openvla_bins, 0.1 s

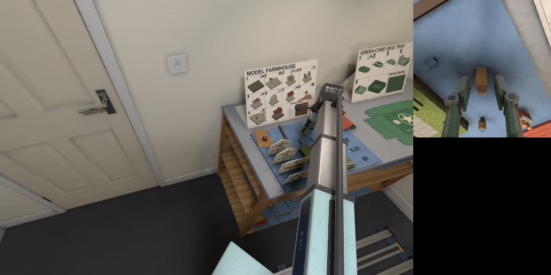R 524 -46 945, 0 63 77, 26 -75 61, 36. Base. Camera 1590, 0 -64 -77

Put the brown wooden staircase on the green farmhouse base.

128 128 128 128 128 128 50 128 128 128
